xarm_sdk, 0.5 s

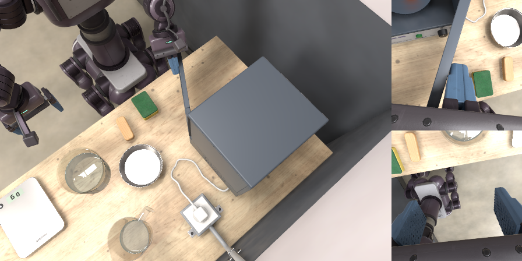R 509 -329 326, 0 0 -100, 0 -100 0, 94. L 593 40 269, 57 -22 -79, -38 -93 -1, 0. Camera 957 -176 997, -23 19 -95, 64 77 0
right.set_servo_cartesian([508.8, -329.4, 326.1, -180.0, 0.0, 0.0])
right.set_gripper_position(850)
left.set_servo_cartesian([593.2, 40.3, 268.5, -179.5, -37.8, -22.4])
left.set_gripper_position(0)

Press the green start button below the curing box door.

right.set_servo_cartesian([508.1, -330.2, 326.3, -180.0, -0.1, -0.1])
left.set_servo_cartesian([660.0, 116.1, 261.1, -178.9, -37.9, -8.8])
